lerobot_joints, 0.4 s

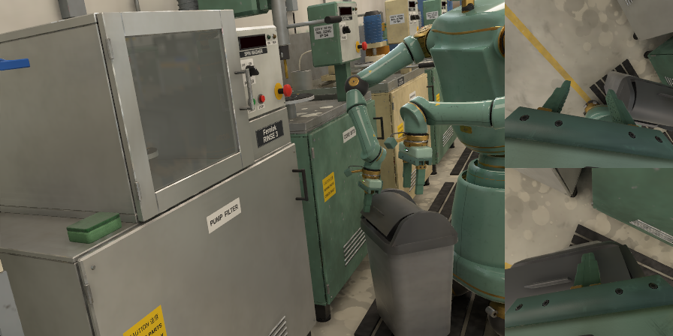R joints 84 22 -132 85 -150 48 95, 459 -142 471, 21 -2 -98, -13 -99 0, 0. L joints 67 49 -66 107 90 -105 80, 512 271 668, 12 -2 -99, -12 -99 0, 65. Torso joints 151. Camera 1253 1490 1117, -22 -95 -24, -96 26 -14
{"right_j1.pos": 83.7, "right_j2.pos": 21.7, "right_j3.pos": -132.5, "right_j4.pos": 85.5, "right_j5.pos": -149.5, "right_j6.pos": 47.6, "right_j7.pos": 95.3, "right_grip.pos": 0, "left_j1.pos": 67.2, "left_j2.pos": 48.5, "left_j3.pos": -65.9, "left_j4.pos": 107.4, "left_j5.pos": 90.5, "left_j6.pos": -105.2, "left_j7.pos": 79.8, "left_grip.pos": 59, "t1.pos": 151.0}

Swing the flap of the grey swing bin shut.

{"right_j1.pos": 80.3, "right_j2.pos": 20.4, "right_j3.pos": -132.3, "right_j4.pos": 82.0, "right_j5.pos": -151.7, "right_j6.pos": 46.3, "right_j7.pos": 97.1, "right_grip.pos": 0, "left_j1.pos": 67.3, "left_j2.pos": 48.5, "left_j3.pos": -66.0, "left_j4.pos": 107.4, "left_j5.pos": 90.6, "left_j6.pos": -105.3, "left_j7.pos": 79.8, "left_grip.pos": 59, "t1.pos": 150.8}
